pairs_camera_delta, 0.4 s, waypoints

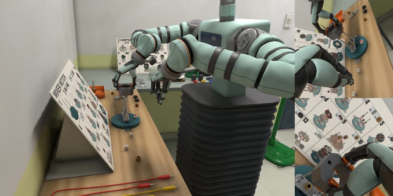R -91 -46 899, -5 91 41, -98 4 -21, 53, tips 13 7 105, 20 72 106, 6 72 106. L 41 8 714, -4 93 37, 65 30 -70, 0, tips 11 -35 105, 14 -43 106, 5 -37 60. Base. Camera 452, 4 -93 -36

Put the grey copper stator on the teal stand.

R: position x=-1 y=+29 z=+11 grip=-14 thumb thumb_x=+1 thumb_y=+21 thumb_z=-2 index index_x=-1 index_y=-10 index_z=+0 middle middle_x=+0 middle_y=-10 middle_z=-2 | L: position x=+0 y=+0 z=+0 rotation rx=-0.1 ry=+0.0 rz=+0.0 grip=+1 thumb thumb_x=+2 thumb_y=-5 thumb_z=-1 index index_x=+1 index_y=+5 index_z=-1 middle middle_x=+0 middle_y=+0 middle_z=+0
